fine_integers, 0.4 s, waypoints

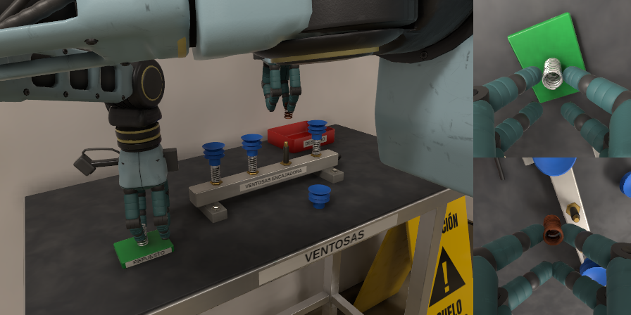R 488 -27 168, 4 0 -100, -94 34 -3, 10, tips 19 -12 130, 19 14 131, -19 6 127, -19 -6 127. L 388 281 41, 0 0 -100, 94 -34 0, 17, tips 19 17 130, 19 -16 130, -19 -16 130, -19 16 130. Base. Camera -96 381 333, 83 -43 -36, -48 -88 -5
48833,-2657,16797,-17901,25441,-292,1030,1858,-1248,13007,1857,1402,13054,-1857,576,12719,-1857,-572,12720,38846,28096,4098,-25719,-18036,-62,1675,1865,1662,13026,1857,-1634,12975,-1857,-1625,12998,-1857,1623,12995,0,0,0

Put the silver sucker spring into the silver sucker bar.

56380,-10490,16034,-17304,24574,-1260,0,1858,-133,12528,1857,-440,12206,-1857,-386,12171,-1857,389,12172,38860,27865,5752,-25702,-18022,-83,0,1866,1292,13028,1857,-1372,12988,-1857,-1323,12999,-1857,1321,12996,-7,6,1
